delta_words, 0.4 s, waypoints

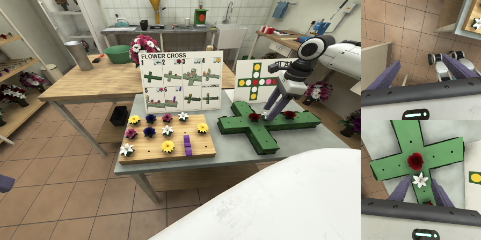R 399 369 398, 0 100 0, 30 0 95, 62. L -401 252 39, 0 100 0, 90 0 44, 128. Base. Head -26 46. Camera 427, 0 73 69, 100 0 0

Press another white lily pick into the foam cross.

R left 59 up 48 near 11 tipaway 0 L right 0 E500500
